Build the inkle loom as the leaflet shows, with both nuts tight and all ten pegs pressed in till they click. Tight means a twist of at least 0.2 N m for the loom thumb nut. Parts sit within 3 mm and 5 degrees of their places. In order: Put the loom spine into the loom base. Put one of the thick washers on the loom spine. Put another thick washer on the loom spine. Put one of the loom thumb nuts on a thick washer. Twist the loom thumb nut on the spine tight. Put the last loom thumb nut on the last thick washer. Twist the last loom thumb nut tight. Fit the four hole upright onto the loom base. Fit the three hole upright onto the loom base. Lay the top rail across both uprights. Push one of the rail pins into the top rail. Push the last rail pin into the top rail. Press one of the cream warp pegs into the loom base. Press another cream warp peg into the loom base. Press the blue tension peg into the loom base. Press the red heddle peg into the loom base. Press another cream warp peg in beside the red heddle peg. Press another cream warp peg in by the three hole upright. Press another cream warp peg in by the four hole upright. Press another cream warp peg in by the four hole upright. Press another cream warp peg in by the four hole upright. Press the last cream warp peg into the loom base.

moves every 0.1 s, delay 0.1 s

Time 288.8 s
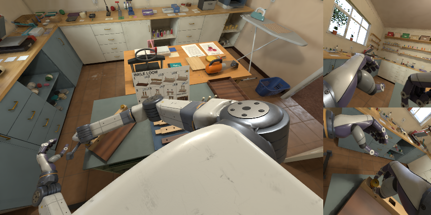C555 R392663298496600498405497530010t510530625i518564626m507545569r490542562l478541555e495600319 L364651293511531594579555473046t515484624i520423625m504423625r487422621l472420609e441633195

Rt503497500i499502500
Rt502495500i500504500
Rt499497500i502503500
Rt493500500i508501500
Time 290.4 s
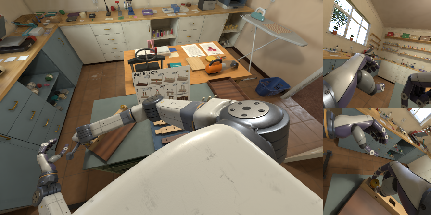C555 R392663298496600498405497530006t505532625i526561626m507545569r490542562l478541555e495600319 L364651293511531594579555473046t515484624i520423625m504423625r487422621l472420609e441633195

Rt510510497i494490497
Rt509511497i495490497
hold
Rt502499500i498502500
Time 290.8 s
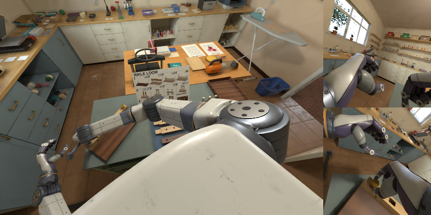C555 R392663298496600498405497530010t513529625i517564625m507545569r490542562l478541555e495601319 L364651293511531594579555473046t515484624i520423625m504423625r487422621l472420609e441633195

Rt501496500i500505500
Rt499496499
Rt494498499i505502499
Rt488502500i511498500
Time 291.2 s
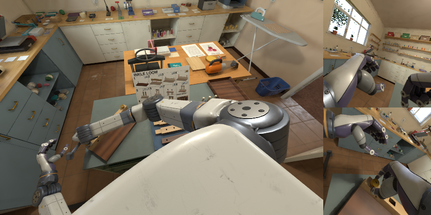C555 R392663298496600498405497530015t515526625i515568625m507545569r490542562l478541555e495601319 L364651293511531594579555473046t515484624i520423625m504423625r487422621l472420609e441633195

Rt485506500i514494500
Rt489508500i511493500
Rt497509499i504492499
Rt505510499i497490498
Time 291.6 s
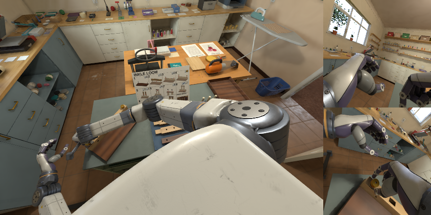C555 R392663298496600498405497530009t500530625i530564625m507545569r490542562l478541555e495601319 L364651293511531594579555473046t515484624i520423625m504423625r487422621l472420609e441633195

Rt509511499i494488497
Rt510506500i495491498
Ri495492498
Rt510506499i495493497
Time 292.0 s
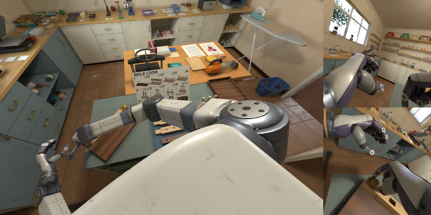C555 R392663298496600498405497530001t502536624i529558625m507545569r490542562l478541555e495601319 L364651293511531594579555473046t515484624i520423625m504423625r487422621l472420609e441633195

Rt510506499i494493497
Rt511507498i493493496
Rt511508497i493492496
Rt512509497i494491496
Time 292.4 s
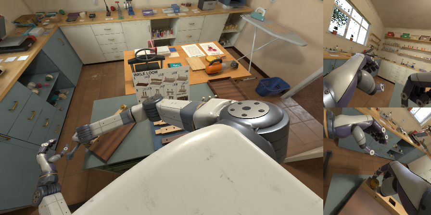C555 R392663298496600498405497530006t505533625i525561625m507545569r490542562l478541555e495600319 L364651293511531594579555473046t515484624i520423625m504423625r487422621l472420609e441633195

Rt511510497i495490497
hold
Rt504499500i497501500
Rt502497500i499504500
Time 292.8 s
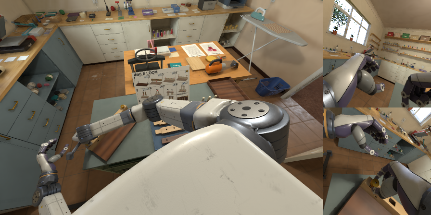C555 R392663298496600498405497530010t512529625i517564625m507545569r490542562l478541555e495601319 L364651293511531594579555473046t515484624i520423625m504423625r487422621l472420609e441633195

Rt501496500i499505500
Rt498497500i503503500
Rt491500500i509500500
Rt486504500i513495500
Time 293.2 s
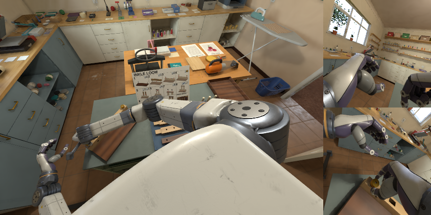C555 R392663298496600498405497530016t515526625i515568625m507545569r490542562l478541555e495601319 L364651293511531594579555473046t515484624i520423625m504423625r487422621l472420609e441633195

Rt486508500i513493500
Rt493509499i507492499
Rt502510499i500491498
Rt508512499i494489497
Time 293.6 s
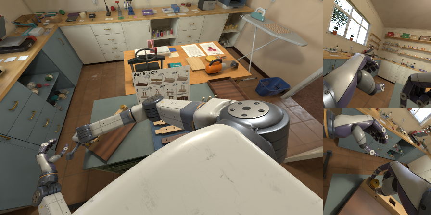C555 R392663298496600498405497530007t499531625i531562625m507545569r490542562l478541555e495601319 L364651293511531594579555473046t515484624i520423625m504423625r487422621l472420609e441633195

Rt509510499i494489497
Rt509506500i494492498
Rt510506499
Rt510506499i494493497
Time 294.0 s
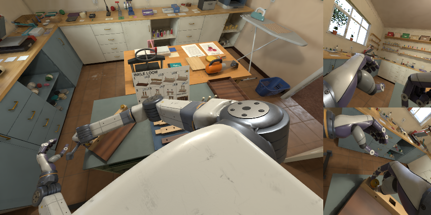C555 R392663298496600498405497530001t502536625i528559625m507545569r490542562l478541555e495601319 L364651293511531594579555473046t515484624i520423625m504423625r487422621l472420609e441633195

Rt511507498i494493497
Rt512508498i494492497
Rt512509497i494492496
Rt512510497i495491497
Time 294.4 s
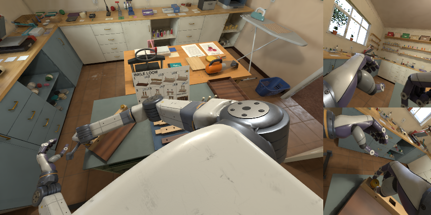C555 R392663298496600498405497530006t505532625i524562626m507545569r490542562l478541555e495600319 L364651293511531594579555473046t515484624i520423625m504423625r487422621l472420609e441633195

Ri495490497
Rt509512497
Rt503499500i497502500
Rt502496499i500505499
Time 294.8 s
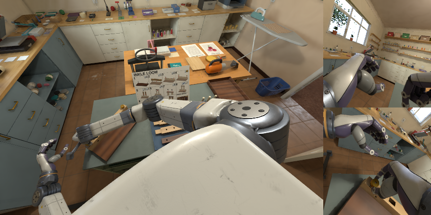C555 R392663298496600498405497530011t513529625i516564626m507545569r490542562l478541555e495601319 L364651293511531594579555473046t515484624i520423625m504423625r487422621l472420609e440633195

Rt499496499i502504499
Rt494499500i507502500
Rt488503500i512498500
Rt485507500i513494500
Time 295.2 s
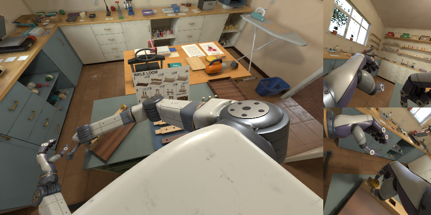C555 R392663298496600498405497530017t513525624i518569625m507545569r490542562l478541555e495601319 L364651293511531594579555473046t515484624i520423625m504423625r487422621l472420609e441633195

Rt489508500i509492500
Rt498509500i502491500
Rt506511499i496489498
Rt510512499i494488497
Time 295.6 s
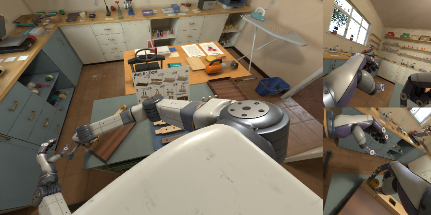C555 R392663298496600498405497530006t499532625i530561625m507545569r490542562l478541555e495601319 L364651293511531594579555473046t515484624i520423625m504423625r487422621l472420609e441633195

Rt510507499i494491497
hold
Rt510506499i494492497
Rt511507498i494492496
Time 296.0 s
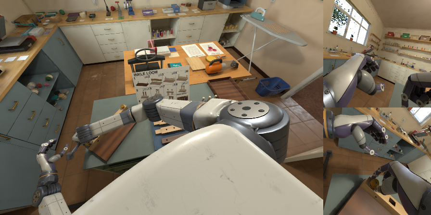C555 R392663298496600498405497530003t502534625i528560626m507545569r490542562l478541555e495601319 L364651293511531594579555473046t515484624i520423625m504423625r487422621l472420609e441633195

Rt512507498i494492496
Rt512508497i494491496
Rt512509497i494490496
Rt511510497i495490497
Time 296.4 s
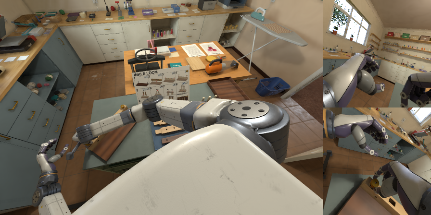C555 R392663298496600498405497530008t507531625i522563625m507545569r490542562l478541555e495601319 L364651293511531594579555473046t515484624i520423625m504423625r487422621l472420609e441633195

hold
Rt504499500i498501500
Rt502496500i499504500
Rt502495500i500504500
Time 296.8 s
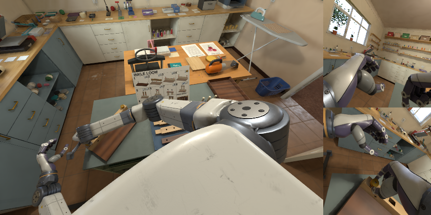C555 R392663298496600498405497530011t513529625i516565625m507545569r490542562l478541555e495601319 L364651293511531594579555473046t515484624i520423625m504423625r487422621l472420609e441633195

R500500499t497497500i504503500
Rt490501500i510499500
Rt486506500i514495500
Rt487508500i512493500
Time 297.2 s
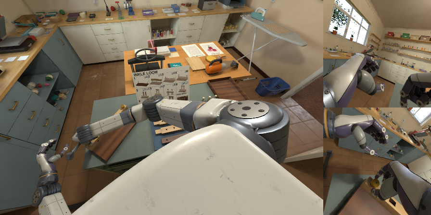C555 R392663298496600498405497530017t511525625i520569626m507545569r490542562l478541555e495601319 L364651293511531594579555473046t515484624i520423625m504423625r487422621l472420609e441633196

Rt494509500i505492499
Rt503510499i498490498
Rt509512499i494488497
Rt511507500
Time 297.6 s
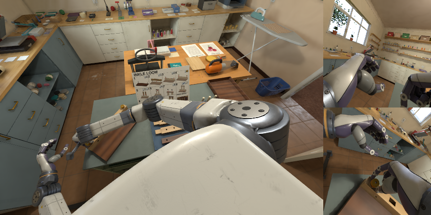C555 R392663298496600498405497530003t500535625i530560625m507545569r490542562l478541555e495601319 L364651293511531594579555473046t515484624i520423625m504423625r487422621l472420609e441633195

Rt510506500i495491498
Rt510506499i494492497
Rt510506498i493492496
Rt510507498i493492496
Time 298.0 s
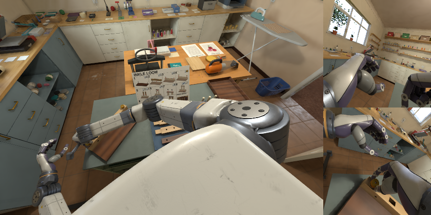C555 R392663298496600498405497530003t504534625i528561626m507545569r490542562l478541555e495601319 L364651293511531594579555473046t515484624i520423625m504423625r487422621l472420609e440633195

Rt511508497i494491496
Rt511509497i495491497
Rt510510497i495490497
Rt509511497i496489497
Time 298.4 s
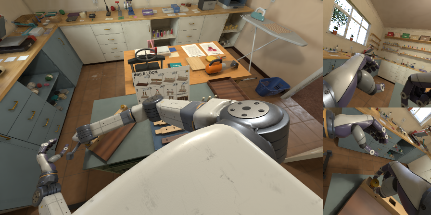C555 R392664298496600498405497530009t509530625i521564625m507545569r490542562l478541555e495601319 L364651293511531594579555473046t515484624i520423625m504423625r487422621l472420609e441633195

Rt504499500i496500500
Rt502497500i498503500
Rt501495499i500505499
Rt498497499i502503499
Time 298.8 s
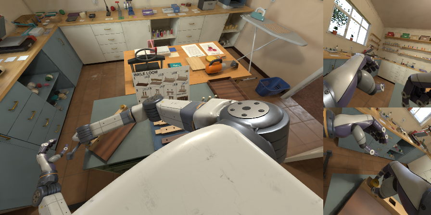C555 R392663298496600498405497530013t514528625i515566626m507545569r490542562l478541555e495601319 L364651293511531594579555473046t515484624i520423625m504423625r487422621l472420609e441633195

Rt492499500i508501500
Rt486504500i512496500
Rt486507500i514493500
Rt491508500i508492500
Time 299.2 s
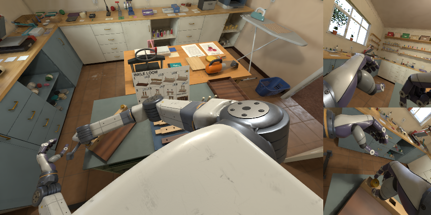C555 R392663298496600498405497530016t507526625i523568625m507545569r490542562l478541555e495601319 L364651293511531594579555473046t515484624i520423625m504423625r487422621l472420609e441633195

Rt500510500i501491499
Rt507512499i495489498
Rt510512499i494489497
Rt510506500i495492498
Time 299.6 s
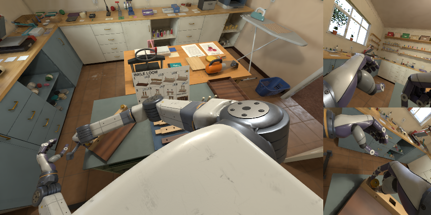C555 R392663298496600498405497530001t501536625i530559625m507545569r490542562l478541555e495601319 L364651293511531594579555473046t515484624i520423625m504423625r487422621l472420609e441633195

Rt510505499i495493497
Ri494493497
Rt510506498i493493496
Rt511507498i493492497
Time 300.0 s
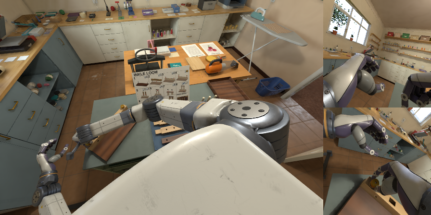C555 R392663298496600498405497530004t504534625i527560625m507545569r490542562l478541555e495601319 L364651293511531594579555473046t515484624i520423625m504423625r487422621l472420609e441633195

Rt511508497i494492496
Rt511510497i495491497
Rt510511497i496490497
hold
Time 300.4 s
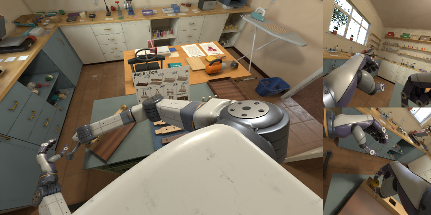C555 R392664298496600498405497530009t510530625i519564625m507545569r490542562l478541555e495601319 L364651293511531594579555473046t515484624i520423625m504423625r487422621l472420609e441633195

Rt503499500i498502500
Rt501496500i499504500
Rt500496499i500505499
Rt495498499i505502499
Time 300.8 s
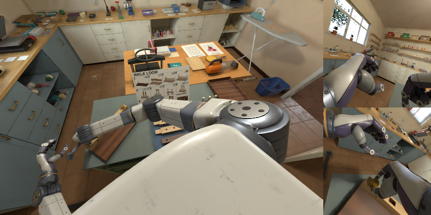C555 R392663298496600498405497530013t514527625i516566625m507545569r490542562l478541555e495601319 L364651293511531594579555473046t515484624i520423625m504423625r487422621l472420609e441633195

Rt489502500i511499500
Rt485506500i514494500
Rt489508500i511492500
Rt496509500i504492500
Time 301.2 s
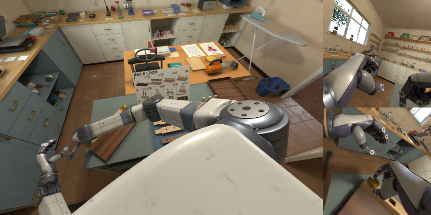C555 R392663298496600498405497530014t504527625i526567625m507545569r490542562l478541555e495601319 L364651293511531594579555473046t515484624i520423625m504423625r487422621l472420609e441633195

Rt505510499i497490498
Rt509512499i493489497
Rt510507500
Rt509506500i494492498
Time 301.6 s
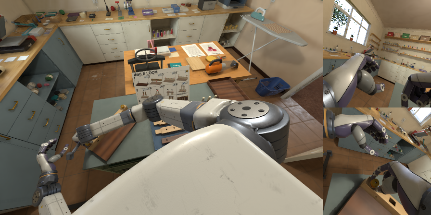C555 R392663298496600498405497530001t502536625i529559625m507545569r490542562l478541555e495601319 L364651293511531594579555473046t515484624i520423625m504423625r487422621l472420609e441633195

Rt510506499
Rt511506498i495492497
Rt511507497i494492496
Rt512508497i494492496
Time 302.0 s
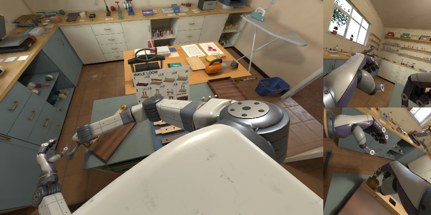C555 R392663298496600498405497530005t504533625i526561626m507545569r490542562l478541555e495601319 L364651293511531594579555473046t515484624i520423625m504423625r487422621l472420609e441633195

Rt512509497i494491496
Rt511511497i495490497
Ri496490497
Rt504500500i496501500
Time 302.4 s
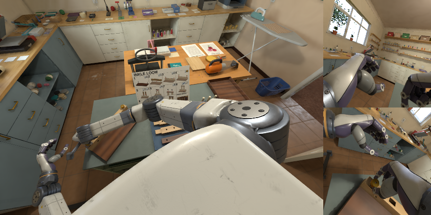C555 R392664298496600498405497530010t510529625i520564625m507545569r490542562l478541555e495601319 L364651293511531594579555473046t515484624i520423625m504423625r487422621l472420609e441633195

Rt502497500i498503500
Rt501496500i499504500
Rt498497500i504503500
Rt491500500i509500500
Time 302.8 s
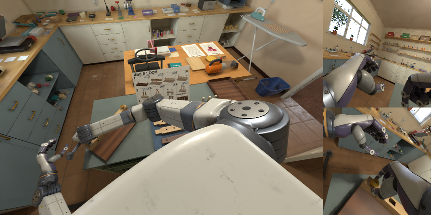C555 R392663298496600498405497530015t514526625i515567625m507545569r490542562l478541555e495601319 L364651293511531594579555473046t515484624i520423625m504423625r487422621l472420609e441633195

Rt486505500i513496500
Rt486508499i513493499
Rt493509499i507492499
Rt502510499i500491498
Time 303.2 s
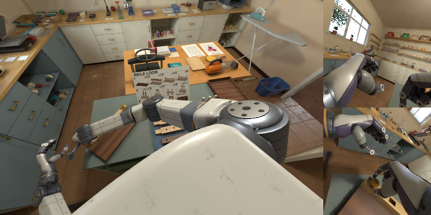C555 R392663298496600498405497530011t501528625i528565625m507545569r490542562l478541555e495601319 L364651293511531594579555473046t515484624i520423625m504423625r487422621l472420609e441633195

Rt508511499i494489498
Rt509511499i493489497
Rt510507500i495491498
Ri495492497
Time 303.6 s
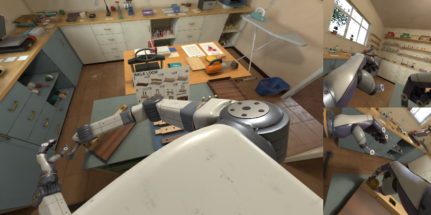C555 R392663298496600498405497530002t501535624i529560625m507545569r490542562l478541555e495601319 L364651293511531594579555473046t515484624i520423625m504423625r487422621l472420609e441633195

Rt511506499i495492497
R500501500t511507498i493492496
Rt512507497i493492496
Rt512508497i493491496
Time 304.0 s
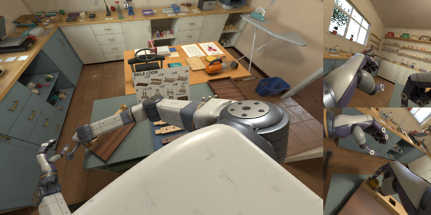C555 R392663298496600498405497530006t504533625i525562626m507545569r490542562l478541555e495601319 L364651293511531594579555473046t515484624i520423625m504423625r487422621l472420609e441633195

Rt512510497i495490497
Rt511511497i496490497
hold
Rt503498500i498502500
